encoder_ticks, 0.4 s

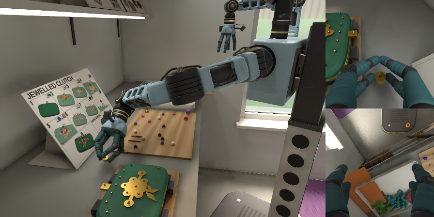R joints -1 140 24 115 -37 84 124, 365 -248 327, 0 0 -100, 0 100 0, 112, tips 19 -66 131, 19 66 131, -19 66 131, -19 -66 131. L joints 71 77 -93 89 -137 99 37, 383 622 59, -25 74 -62, 95 32 0, 0, tips 18 6 131, 19 -7 131, -19 -16 131, -19 18 131. Torso joints 631. Base. Camera -167 1001 476, 58 -73 -36, -78 -62 0
2037,3641,2318,3355,1631,3005,3454,112,19,-66,131,19,66,131,-19,66,131,-19,-66,131,2860,2920,989,3063,495,3178,2471,0,18,6,131,19,-7,131,-19,-16,131,-19,18,131,631,0,0,2048

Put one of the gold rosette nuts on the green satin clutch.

2037,3641,2318,3356,1631,3005,3454,112,19,-66,131,19,66,131,-19,66,131,-19,-66,131,2880,2994,1059,3102,700,3112,2436,1,18,3,130,19,-1,129,-19,-10,129,-19,13,130,631,0,0,2048
